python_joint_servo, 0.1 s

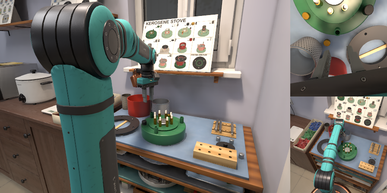R joints -26 -3 104 0 78 -56, 566 250 166, 0 0 -100, -99 14 0, 36. Camera -87 -268 449, 73 61 -31, 63 -78 -3
arm.servo_j([-0.461, -0.051, 1.821, -0.004, 1.368, -0.970])
arm.gripper.move(0.036)

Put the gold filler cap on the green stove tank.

arm.servo_j([-0.455, -0.017, 1.814, -0.005, 1.341, -1.342])
